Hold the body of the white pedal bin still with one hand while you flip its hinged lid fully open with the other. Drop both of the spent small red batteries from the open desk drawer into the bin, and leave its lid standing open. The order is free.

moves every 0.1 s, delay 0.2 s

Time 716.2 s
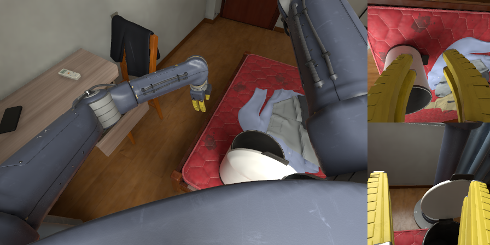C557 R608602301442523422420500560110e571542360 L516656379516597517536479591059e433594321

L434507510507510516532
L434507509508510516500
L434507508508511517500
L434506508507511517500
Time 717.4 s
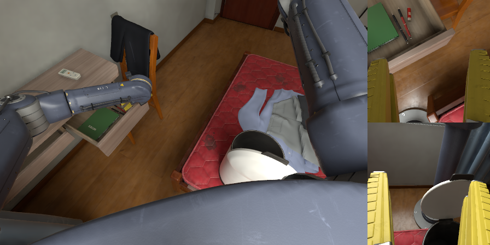C557 R608602301441523422420500560110e571542360 L436664390467580550581496558110e391590310

L439511509507509515500
L445515512506509513500
L457522515505507509500
L467528516503504505500
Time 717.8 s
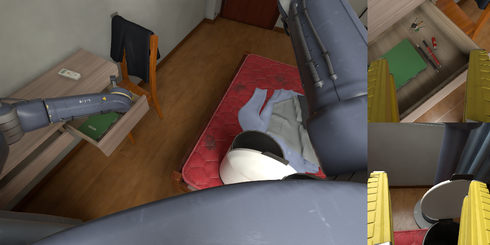C557 R608602301442523422420500560110e571542360 L409667394459565563588511546110e379589303

L479532516502502503500
L485532517
L489533516
L490531516
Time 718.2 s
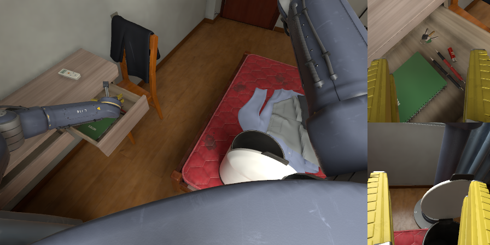C557 R608602301442524422420500560110e571542360 L394680401457558570590518540110e382596301

L492527513
L494521510
L498512506
hold
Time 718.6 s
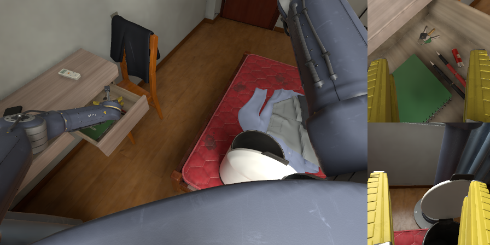C557 R608602301442524422420500560110e571542360 L389692407457557570590518540110e392603304

hold
hold
L500500500
hold
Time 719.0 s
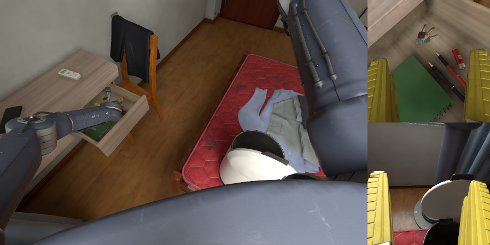C557 R608602301442523422420500560110e571542360 L389694408457557570590518540110e394604304

L497504502
L492510507
L488515511
L487516513
L490513511
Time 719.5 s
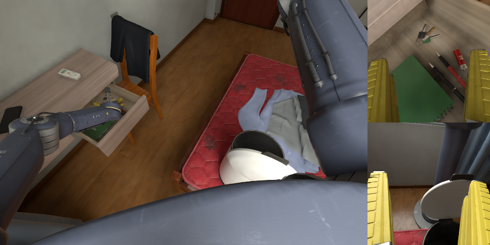C557 R608602301442524422420500560110e571542360 L386696410457558570590517541110e399607305

L496510506
L498506503
L500506501
L500503500
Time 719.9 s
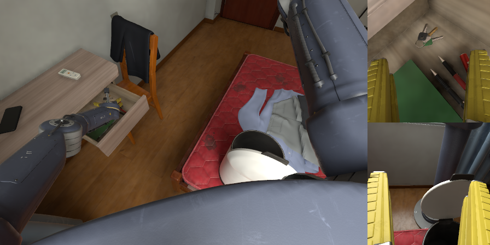C557 R608602301442524422420500560110e571542360 L383701414457558570590517540110e411613306

hold
L500502499
hold
hold
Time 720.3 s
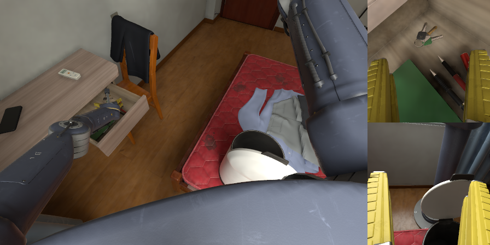C557 R608602301442524422420500560110e571542360 L383702414458558570590517541110e413614306

hold
L502502499499501501500
L504502498499502501500
L507502498498504500500
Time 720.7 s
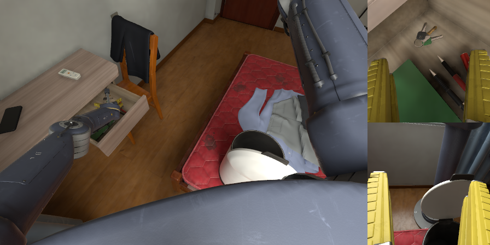C557 R608602301442523422420500560110e571542360 L383702414458558570590517541110e413614306

L509502498497506500500
L511502499496508501500
L512502499496510501500
L514502500496512500500
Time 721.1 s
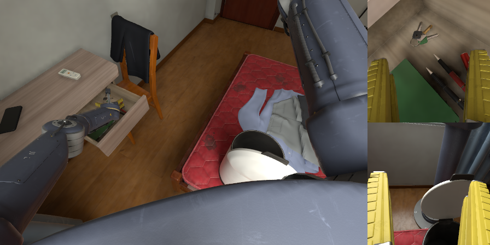C557 R608602301442523422420500560110e571542360 L386702414462560571592517534110e408611306

L515502500496513500500
L515502500496514501500
L515502500496515501500
L516502501496516501500
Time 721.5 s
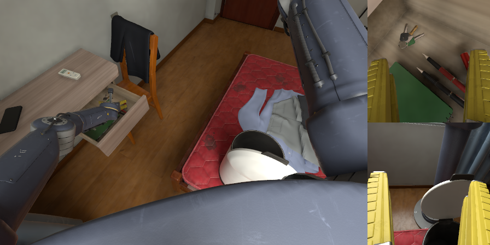C557 R608602301442523422420500560110e571542360 L391702414473563573596519520110e403608306

L516502501496516501500
L517502501497516501500
L516502500497515501500
L515502499498515501500
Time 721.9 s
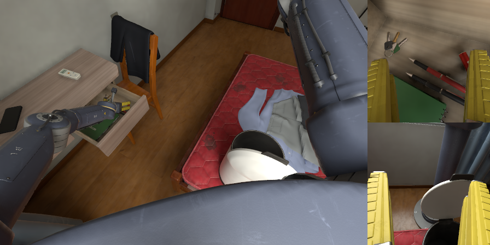C557 R608602301442523422420500560110e571542360 L398702415490567573598520496109e401604308

L514502499499514501500
L511502498499513501500
L510502498499511501500
L506502498500507501500
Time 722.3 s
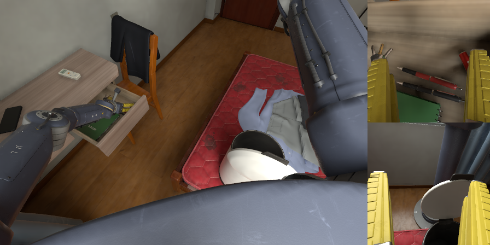C557 R608602301442524422420500560110e571542360 L404702415504569573595520476110e401604308

hold
hold
hold
L502502498501504501500
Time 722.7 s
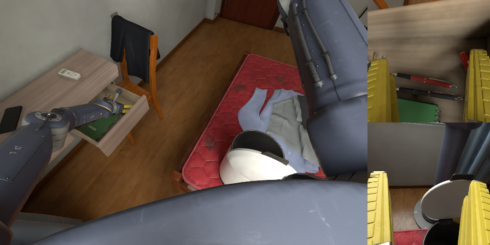C557 R608602301442523422420500560110e571542360 L406702414510569572593520468110e400604307

L503502497501508500500
L503502495501510500500
L503502495501511500500
L501502494501511500500
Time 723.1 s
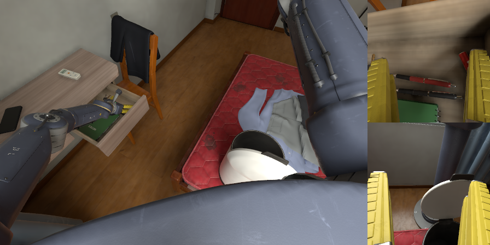C557 R608602301442523422420500560110e571542360 L406702414514569571591520463110e400605307

L499502492502510500500
L497502491502510500500
L496502490501509500500
L496502490501508500500
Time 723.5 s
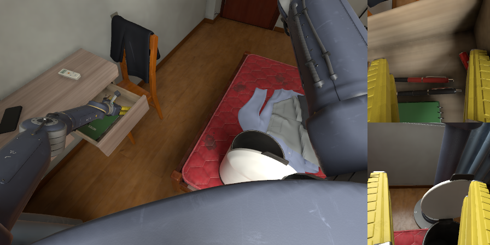C557 R608602301442523422420500560110e571542360 L407702411526567569584520449110e397608304

L495502489502507500500
L494502488502505500500
L494501489501503500500
L496501493501502500500
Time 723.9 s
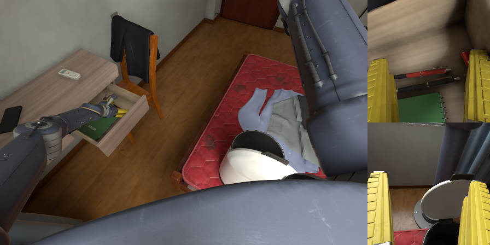C557 R608602301442523422420500560110e571542360 L405702408533566567579519442110e395609302

hold
hold
hold
L500499499
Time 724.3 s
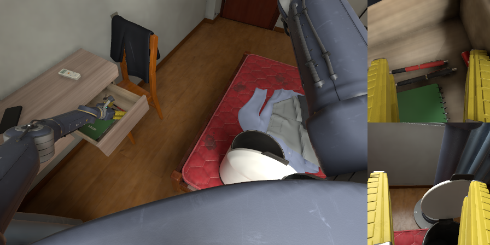C557 R608602301442523422420500560110e571542360 L404702405536565567577519440110e391608300

L500496499500499501500
L499495500500493502500
L499494501501487503500
L500497499501483503500
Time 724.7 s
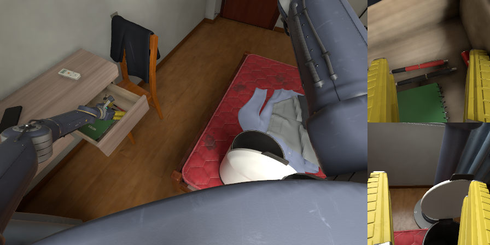C557 R608602301442523422420500560110e571542360 L404702404534566567578520441110e387606299

L499498499500483503500
L499501497499484502500
L498502497500486501500
L499504497500491500500
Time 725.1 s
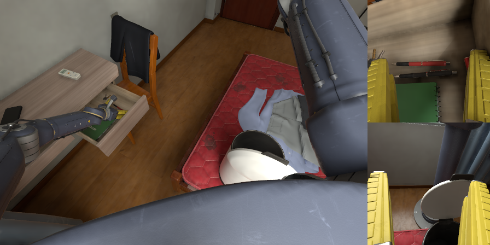C557 R608602301442523422420500560110e571542360 L404701404517567573588523458110e383604297

L499504499
L498503498
L496502494
L494502490500501501500
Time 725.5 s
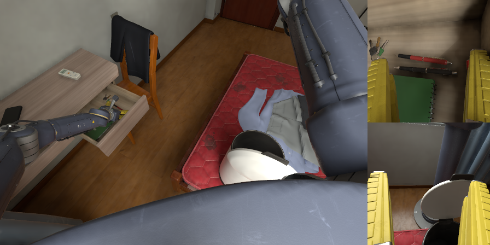C557 R608602301442523422420500560110e571542360 L403702403507567574593523470110e383605297

L493502489
L491502488
L490502487500502500500
L490502486
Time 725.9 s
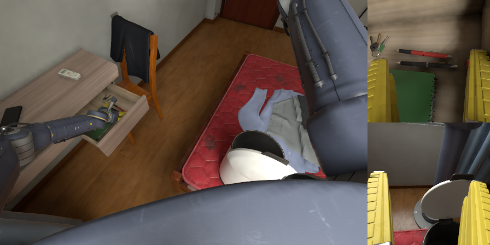C557 R608602301442523422420500560110e571542360 L400702400507567574592523470110e378605293

L490502486500502501500
L493501491
hold
hold
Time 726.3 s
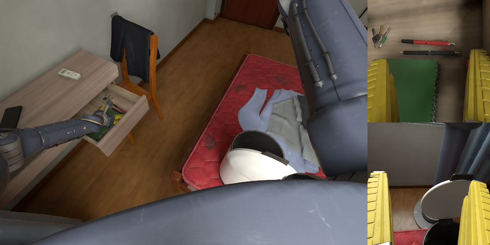C557 R608602301442523422420500560110e571542360 L396702394509567574592523468110e373604289

hold
L495502495499501502500
L490502490497502502500
L487502488497502503500
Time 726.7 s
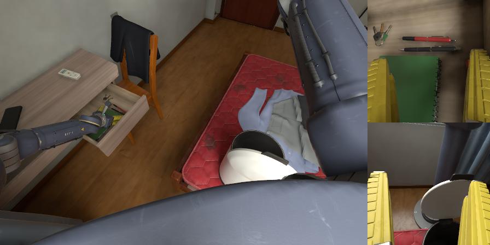C557 R608602301442523422420500560110e571542360 L396702394509567574592523468110e373604289

L487502488497502503500
L488502488496502503500
L487502489496503503500
L488502490496503503500
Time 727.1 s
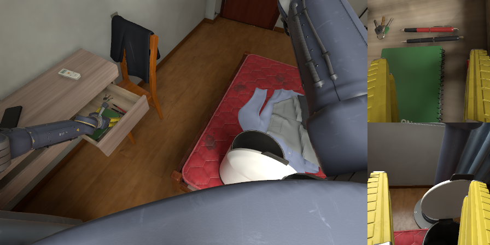C557 R608602301442523422420500560110e571542360 L392702390509570571591524465110e370600289

L489502490497502503500
L491502491498502503500
L493502492499502502500
L496502496
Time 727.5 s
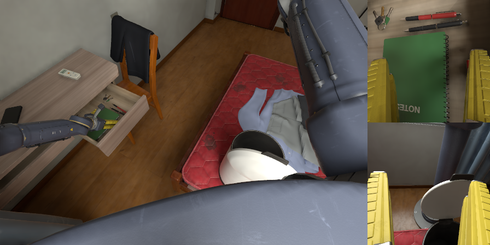C557 R608602301442523422420500560110e571542360 L387702385508574567589525461110e367594289

L498502498
hold
hold
L500493499498499500500
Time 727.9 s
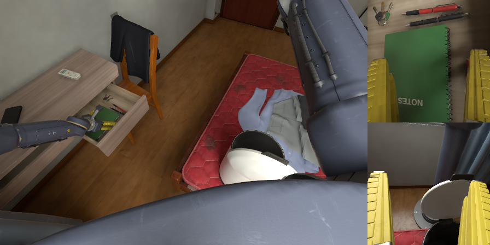C557 R608602301442523422420500560110e571542360 L385702384509575566588525460110e366594289

L500484499496497498460
L501477500491492494460
L502478497485487490460
L500479499484486491500e524445541
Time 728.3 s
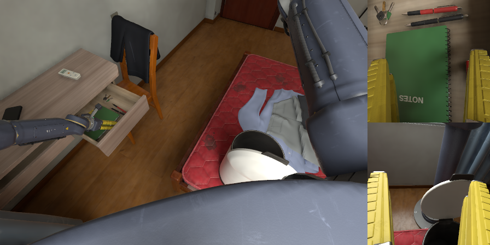C557 R608602301442524422420500560110e571542360 L385698383508577563590522462110e365584293

L497486499488489494500e518464527
L499492500493492496460e511481514
L500495499495493496460e506489507
L502495499495494497460e504492505
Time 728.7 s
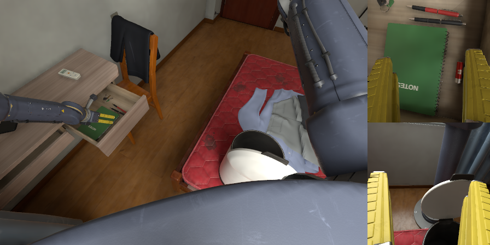C557 R608602301442524422420500560110e571542360 L385691383508585551596506474096e370571303

L501495499495494497460e503493504
L502495499495494497465e501494502
L501495499496493497500e499496500
L501495499496493496500
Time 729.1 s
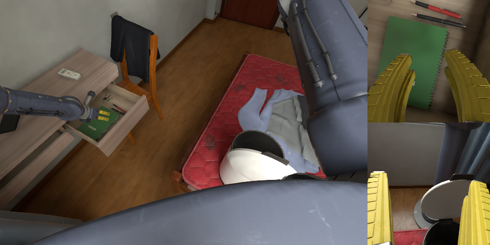C557 R608602301442523422420500560110e571542360 L385689382508589546599499484036e372567305

L500496498496494496500
L502495497493487494500e493504493
L504494496490475491500e492508491
L504492496487466489500e491512490
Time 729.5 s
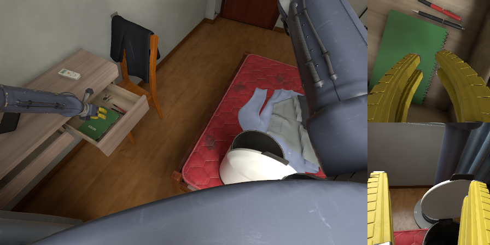C557 R608602301442523422420500560110e571542360 L385687382508591541600493495022e370567303

L503493495487463488500e492515489
L503492495487463488500e496511494
L503493494487464488500e502503501
L505494496487463489500e506499506
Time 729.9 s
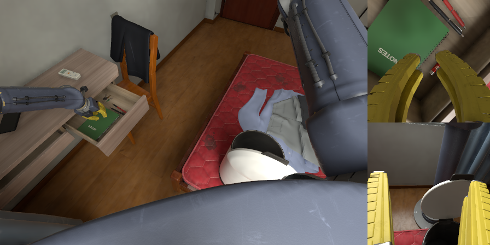C557 R608602301442523422420500560110e571542360 L387684380507595529591482537022e367571300

L505497496488462492500e507502506
L505499495489462494500e509500508
L504501495490462496500e509501508
L505502496489461497500e510504507
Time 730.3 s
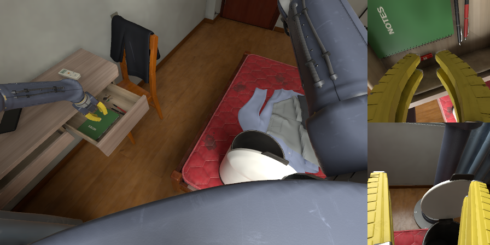C557 R608602301442523422420500560110e571542360 L389682378509598516555481581022e369572301

L505503496489461497500e512504509
L504503495489461497500e511503508
L505502495490461497500e509506505
L505504495490461498500
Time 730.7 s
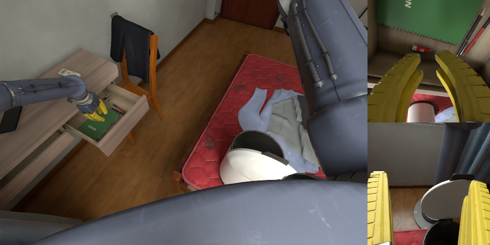C557 R608602301442523422420500560110e571542360 L391683376509600505495496600022e374573305

L505507496491460499500e508510503
L506510497492461501500e509510503
L507511496493463501500
L506510497495469501500e506509502
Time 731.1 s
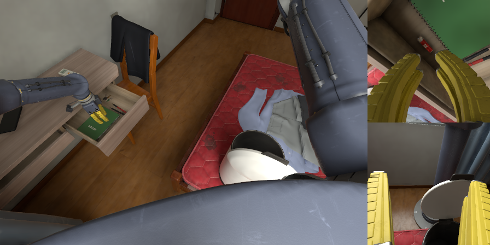C557 R608602301442523422420500560110e571542360 L393685374511599497441509581022e377577306

L503507498496478501500e504508500
L502504499498487501500e503505500
hold
L501501499500499500500
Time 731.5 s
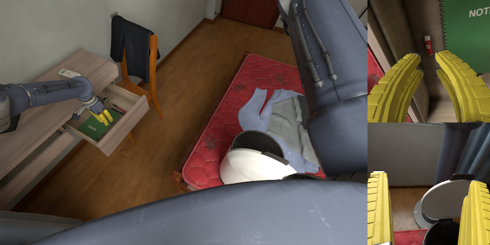C557 R608602301442523422420500560110e571542360 L395688373511599494415513551022e379580307

hold
L500500500
L500505500
L501514500500499499500
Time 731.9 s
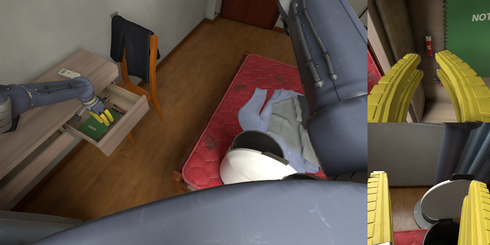C557 R608602301442523422420500560110e571542360 L395689373511599494413513548022e379580307

L503524500500499498500
L503530501500498498500
L504533499
L504531498
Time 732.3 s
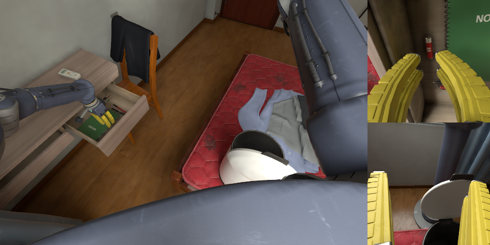C557 R608602301442523422420500560110e571542360 L396696373513599494413515547022e384588307

L503526499501500500500
L503519500
L502514500501501502500
L500510501502501505500
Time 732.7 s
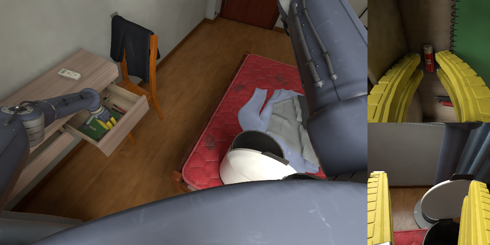C557 R608602301442523422420500560110e571542360 L397708372515599494413516546022e392599306

L499506501502501505500
L500503501
hold
L500502500500500501490
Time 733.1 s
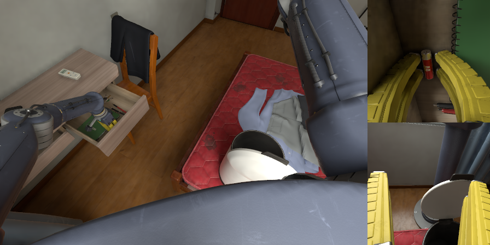C557 R608602301442523422420500560110e571542360 L397711372510599496413511548022e393599307

L500502500500500501490
L500502500500500500490
hold
L501502499500500500490
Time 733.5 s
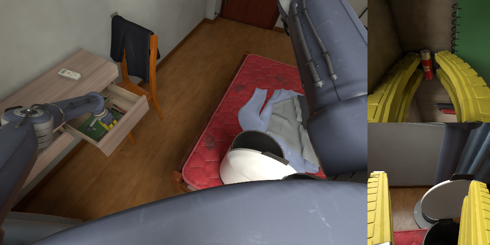C557 R608602301442523422420500560110e571542360 L397711373509600496413510548021e393599307

L502501499500500500495
hold
L500501500500500500496
L500501500500500500505
